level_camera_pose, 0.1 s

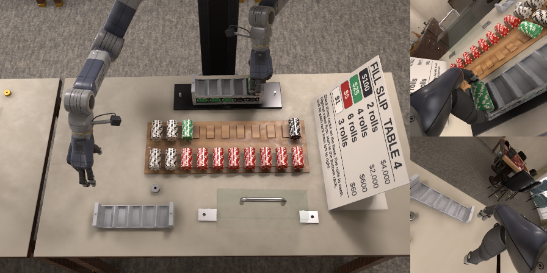R -375 1151 451, 0 100 0, -15 0 -99, 90, tips 14 -6 124, 24 99 126, 6 99 125, -10 40 66, -21 39 59. L 135 1206 787, 0 100 0, 0 0 100, 61, tips 15 -10 125, 24 -85 125, 6 -85 125, -10 -42 56, -22 -42 51. Base. Camera 1303, -3 90 43, 100 3 0
R406788363500600500485500401090t500500500i500500500m500500500r500500500l500500500 L534802447500600500500500600061t500500500i500500500m500500500r500500500l500500500 B500500500

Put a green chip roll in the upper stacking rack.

Rt500499500i500501500m500501500 L534802447500600500500500600046t503476497i499514499m500510499
